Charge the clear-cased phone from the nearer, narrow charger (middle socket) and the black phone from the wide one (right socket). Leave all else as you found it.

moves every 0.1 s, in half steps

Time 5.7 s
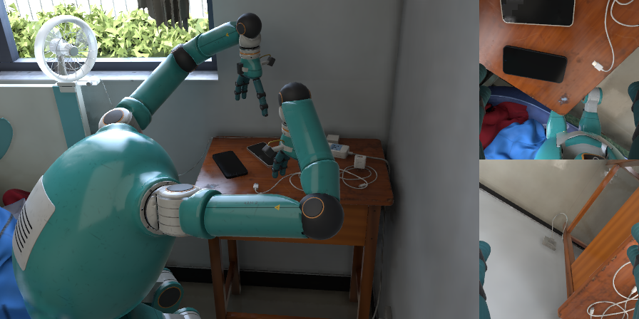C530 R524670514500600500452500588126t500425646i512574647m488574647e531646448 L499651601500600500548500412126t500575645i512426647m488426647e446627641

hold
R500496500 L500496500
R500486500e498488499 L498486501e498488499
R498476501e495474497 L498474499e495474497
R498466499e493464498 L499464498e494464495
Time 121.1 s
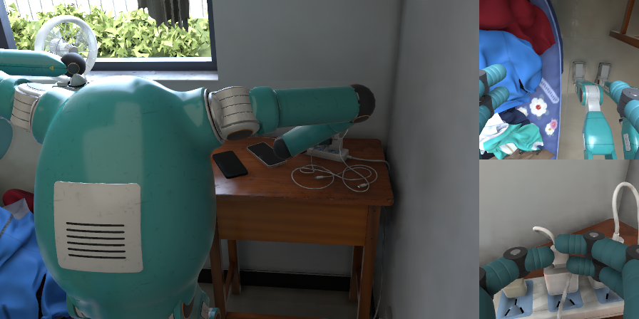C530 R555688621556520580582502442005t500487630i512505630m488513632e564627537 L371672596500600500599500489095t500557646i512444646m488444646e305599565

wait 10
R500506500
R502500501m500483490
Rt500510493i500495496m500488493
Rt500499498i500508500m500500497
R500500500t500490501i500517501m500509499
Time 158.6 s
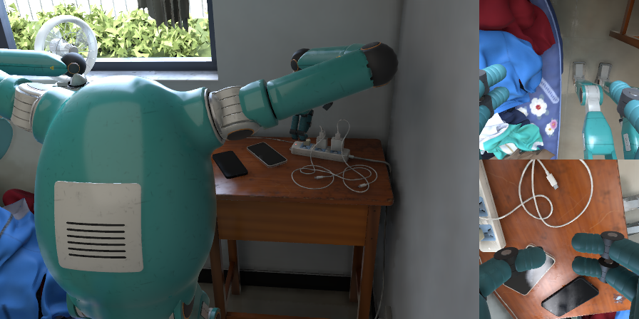C530 R536670582501599511460511409021t500480629i512518630m488518631e567593511 L371672596500600500599500489095t500557646i512444646m488444646e305598565

R510508553529504498500
R507506558531504499500
R505502563535502500500
R501498566538500501500
R498494568540498502500
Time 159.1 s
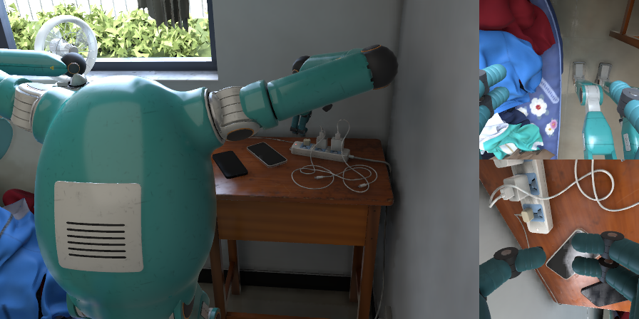C530 R538671598503593538458535416021t500480629i512518630m488518631e568595512 L371672596500600500599500489095t500557646i512444646m488444646e305598565

R496488568544494506500
R491482566544492508500
R487476560543492510500
R486472550539490511500
R485470540537486512500
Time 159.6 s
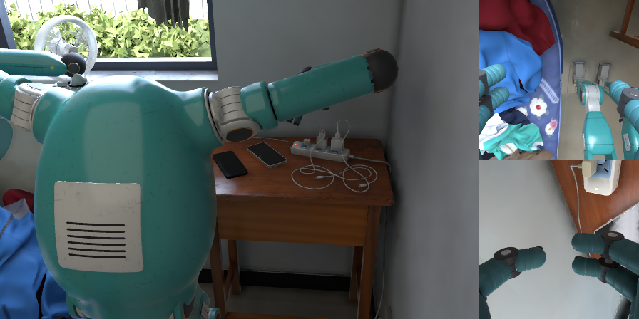C530 R535665617492568573459564435021t500480629i512518630m488518631e568597512 L371672596500600500599500489095t500557646i512444646m488444646e305598565

R482472531533484513500
R477476520525482513500
R473482506519476513500
R469492493514472512500
R465504479506470513500
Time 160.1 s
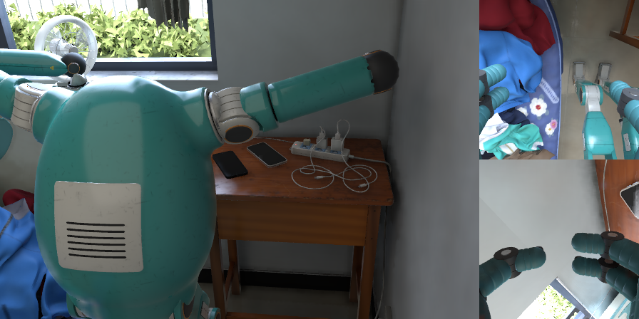C530 R527659621468549581462572442021t500480629i512518630m488518631e568597511 L371672596500600500599500489095t500557646i512444646m488444646e305598565

R463516467497466511500
R464524457490464509500
R465530446483464505500e501506496
R466532441479462500500
R468532435476460497500
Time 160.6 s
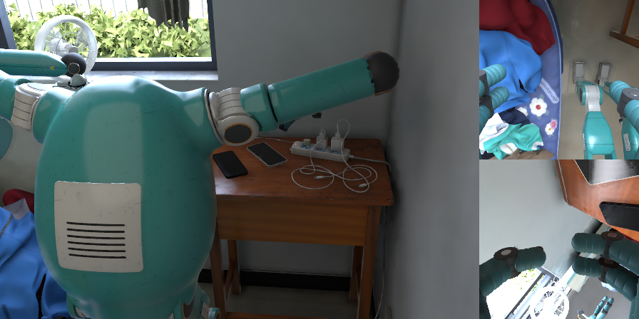C530 R518665610443551565476565428021t500480629i512518630m488518631e568598510 L371672596500600500599500489095t500557646i512444646m488444646e305599565

R476522440475464493500
R487522443475468487500e502510499
R501524448473472481500e502514501
R518526451472478475500e502512501
R531524459474482470500e502510501
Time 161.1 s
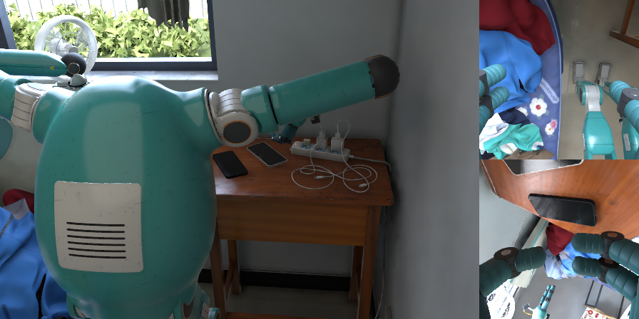C530 R515673592437573527511542410021t500480629i512518630m488518631e569600510 L371672596500600500599500489095t500557646i512444646m488444646e305599565

R543524464476488468500e502512501
R551522470477496467500e502510499
R559518474479500465500e501506502
R563512479481504464500e502510499
R562506485485508465500e501508498
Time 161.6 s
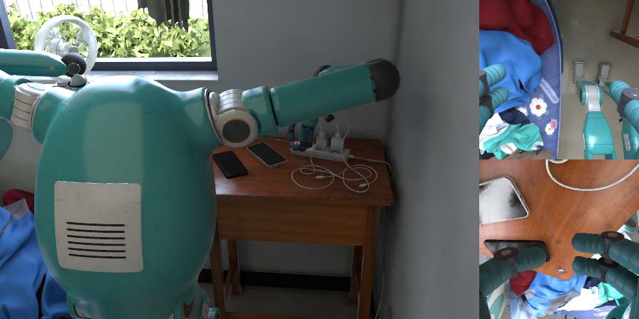C530 R530679583464593507524517404021t500480629i512518630m488518631e569602510 L371672596500600500599500489095t500557646i512444646m488444646e305599565

R561504488488510468500e501506498
R558500491491510469500e501506498
R553496494494510473500e500502500
R544496495493510477500e501504502
R538494495496508480500e500502500
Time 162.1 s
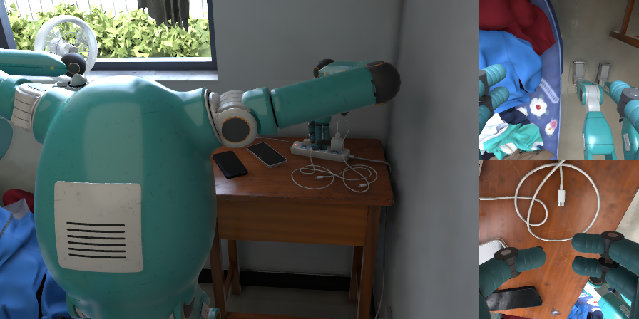C530 R545679581488599502517504402021t500480629i512518630m488518631e569603510 L371672596500600500599500489095t500557646i512444646m488444646e305599565

R530494497497508484500e501504498
R522496497498506488500e501506498
R512498498e500504500
R504500499499502498500
hold
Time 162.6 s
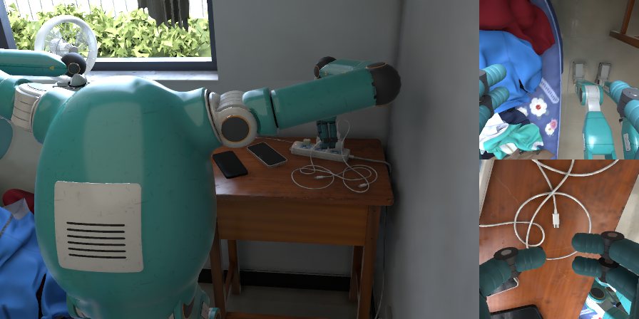C530 R552678580499600500512500401021t500480629i512518630m488518631e570604509 L371672596500600500599500489095t500557646i512444646m488444646e305599565

hold
hold
R498500501500498500500
R497500503 B500500498
R494500508 B500500496
R493500511500498500500 B500500494
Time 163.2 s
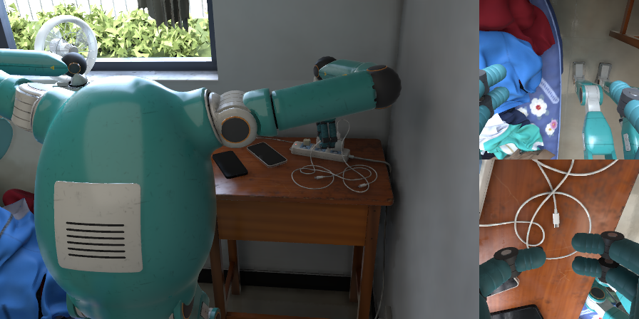C530 R552678580500600500512500401021t500480629i512518630m488518631e570606509 L372672597500600500599500488095t500557646i512444646m488444646e305599566

R490500514500496500500 B500499492
R488500516500496500500 B500499491
R487502519500496500500 B500499489
R483502520500496500500 B500499487
R482500522500494500500 B501499486
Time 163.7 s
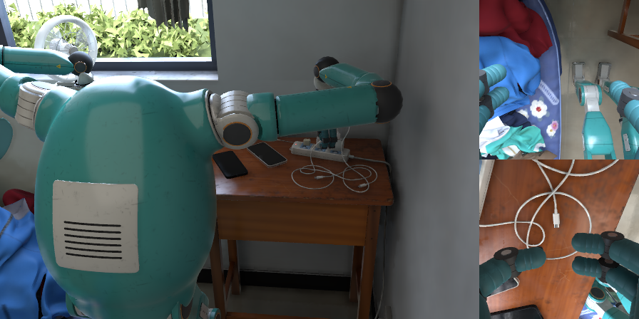C530 R552678580500600500512500401021t500480629i512518630m488518631e571614508 L376672599500600500599500485095t500557646i512444646m488444646e309599570

R480500525500494500500 B501500485
R478500530499494498500 B500499484
R476500530499492498500 B500499482
R476500530500492500500 B500499481
R474500533500492500500 B501499480
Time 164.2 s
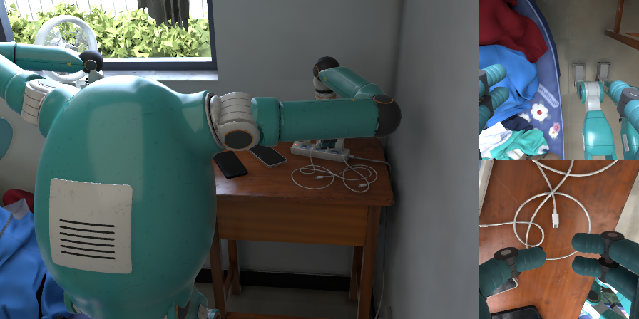C530 R552678580500600500512500401021t500480629i512518630m488518631e571623508 L384672602500600500597500478095t500557646i512444646m488444646e314599578

R471500536500492500500 B501499479
R472500538500492500500 B501499478
R469500536500490500500 B500498478
R470500538500490500500 B500498477
R470500538500492500500 B501499477
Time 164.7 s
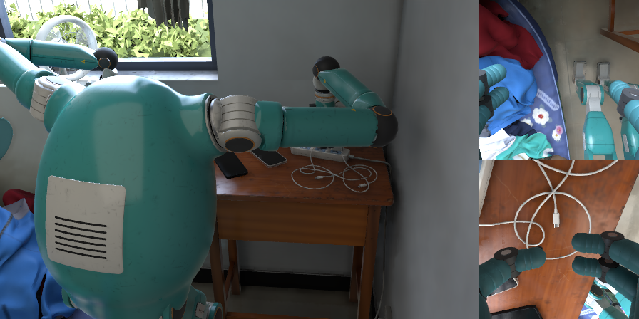C530 R551678580500600500513500401021t500480629i512518630m488518631e571630509 L394672606500600500595500469095t500557646i512444646m488444646e323599588

R470500538500492500500 B501499476
R469500541500490500500 B500498476
R468500539502490499500 B500498476
R470500538502490499500 B501499477
R470500538500490500500 B501499477
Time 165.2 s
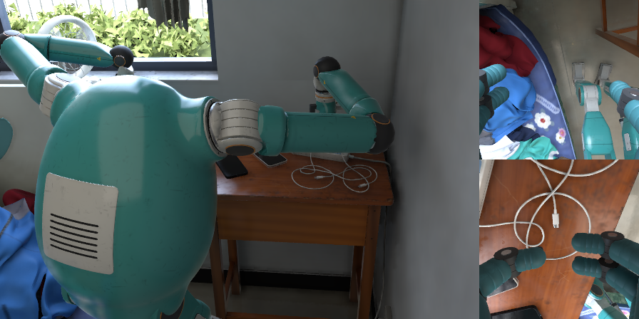C530 R552678580500600500512500401021t500480629i512518630m488518631e569634509 L404672608500600500592500462095t500557646i512444646m488444646e332599597

R468500539500490500500 B501499477
R469500536500492500500 B500498477
R471500536500492500500 B500498478
R473500533500492500500 B500499479
R474500533500492500500 B501499480
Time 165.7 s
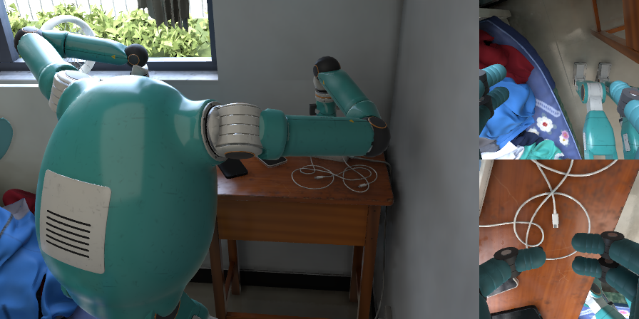C530 R552678580500600500512500401021t500480629i512518630m488518631e567636509 L415672610500600500588500453095t500557646i512444646m488444646e342599605

R474500533500492500500 B501499481
R478500530500492500500 B501499483
R478500525502494499500 B500499484
R480500525502494499500 B500499485
R482500522500494500500 B500499486
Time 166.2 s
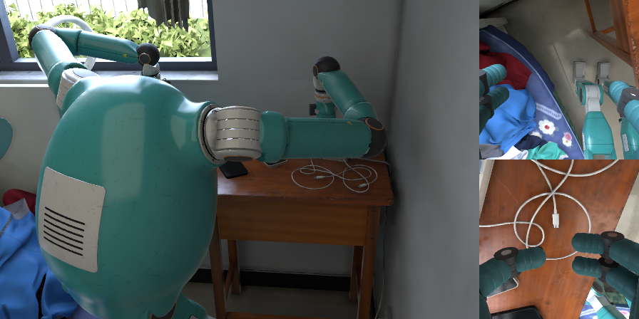C530 R552678580500600500512500401021t500480629i512518630m488518631e565637509 L423672611500600500585500447095t500557646i512444646m488444646e350599611

R484500522500496500500 B500499487
R487500519501496502500 B500499489
R490500514 B501500491
R489500512500498500500 B501500493
R491500511500498500500 B500500494
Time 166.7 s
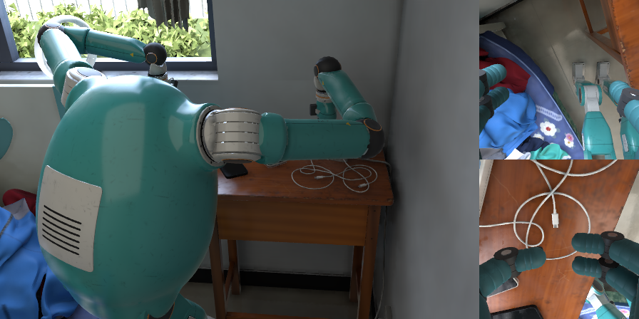C530 R552678580500600500512500401021t500480629i512518630m488518631e564637508 L428672612500600500583500444095t500557646i512444646m488444646e355599614

R496500507500498500500 B500500496
hold
hold
hold
R499536502e503500495 L543508504500482500500
